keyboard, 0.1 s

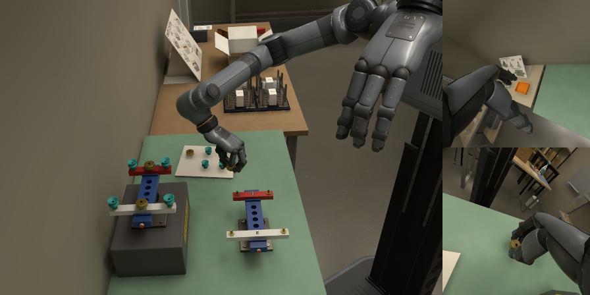R -2 734 946, 0 100 -1, 90 -1 -43, 18, tips 17 29 123, 25 63 124, 6 64 124, -13 42 57. L 191 287 471, 0 100 -1, 65 0 76, 96, tips 17 13 122, 29 -106 123, 6 -107 125, -18 -107 121. Base. Camera 875, -2 58 82, 100 4 0

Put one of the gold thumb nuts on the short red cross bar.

R> d11 r1 s14 q7 x15
